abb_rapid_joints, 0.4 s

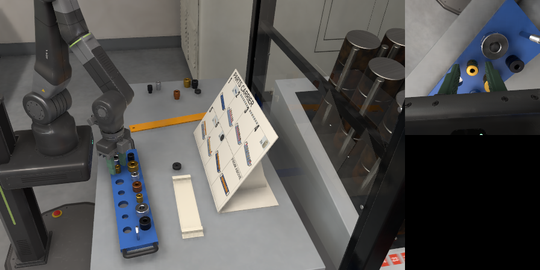R joints 33 24 119 0 37 6, 281 -223 46, 0 0 -100, 63 77 0, 42. Torso joints 416. Base. Camera 370 -1166 824, 16 80 -58, 98 -18 2
MoveAbsJ [33.1,24.2,119.1,0.0,36.7,6.1], vmax, fine, tool0;
g_MoveTo 41.7;
Set_torso [415.8];
Set_base [0.0,0.0,0.0];

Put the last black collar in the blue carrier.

MoveAbsJ [23.2,15.6,117.3,0.0,47.1,16.0], vmax, fine, tool0;
